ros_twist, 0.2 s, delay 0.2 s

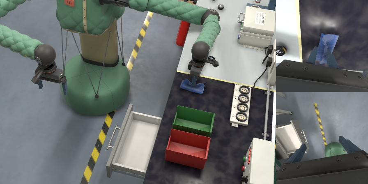R 810 156 929, 0 0 -100, 0 -100 0, 110. L 445 761 794, 0 0 -100, 99 -10 0, 30. Camera 1786 811 2172, -64 -17 -75, -27 96 1

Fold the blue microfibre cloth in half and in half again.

right_twist: {linear: {x: 0.000, y: 0.002, z: -0.001}, angular: {x: 0.00, y: 0.00, z: 0.00}}
right_gripper: {position: 0.110}
left_twist: {linear: {x: 0.005, y: 0.000, z: 0.002}, angular: {x: 0.00, y: 0.00, z: -0.67}}
left_gripper: {position: 0.030}
